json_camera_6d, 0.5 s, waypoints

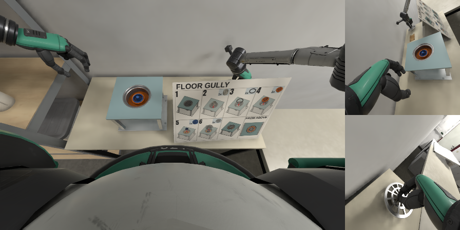R 369 -185 678, 0 44 90, 99 -15 7, 0, tips 13 41 123, 21 47 122, 2 61 127, -10 43 56, -22 42 51. L -341 -158 407, 0 43 90, -87 45 -22, 47, tips 15 -16 125, 24 -78 125, 6 -78 125, -10 -40 66, -21 -39 60. Base. Head 0 62. Camera 572, 0 -43 -90
{"right": {"position": [0.369, -0.185, 0.678], "rotation": [-0.165, -0.888, 0.429, 0.986, -0.148, 0.073], "gripper": 0.000, "thumb": [0.013, 0.041, 0.123], "index": [0.021, 0.047, 0.122], "middle": [0.002, 0.061, 0.127], "ring": [-0.010, 0.043, 0.056], "little": [-0.022, 0.042, 0.051]}, "left": {"position": [-0.341, -0.158, 0.407], "rotation": [0.499, 0.782, -0.373, -0.867, 0.450, -0.215], "gripper": 0.047, "thumb": [0.015, -0.016, 0.125], "index": [0.024, -0.078, 0.125], "middle": [0.006, -0.078, 0.125], "ring": [-0.010, -0.040, 0.066], "little": [-0.021, -0.039, 0.060]}, "base": [0.000, 0.000, 0.000], "head": [0.000, 1.080]}

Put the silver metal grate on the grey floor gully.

{"right": {"position": [0.369, -0.180, 0.687], "rotation": [-0.164, -0.888, 0.429, 0.986, -0.148, 0.073], "gripper": 0.000, "thumb": [0.016, 0.056, 0.117], "index": [0.021, 0.045, 0.121], "middle": [0.006, 0.043, 0.117], "ring": [-0.010, 0.044, 0.055], "little": [-0.021, 0.041, 0.051]}, "left": {"position": [-0.341, -0.158, 0.407], "rotation": [0.499, 0.782, -0.373, -0.867, 0.451, -0.215], "gripper": 0.047, "thumb": [0.015, -0.015, 0.125], "index": [0.024, -0.078, 0.125], "middle": [0.006, -0.078, 0.125], "ring": [-0.010, -0.040, 0.066], "little": [-0.022, -0.039, 0.059]}, "base": [0.000, 0.000, 0.000], "head": [0.001, 1.079]}
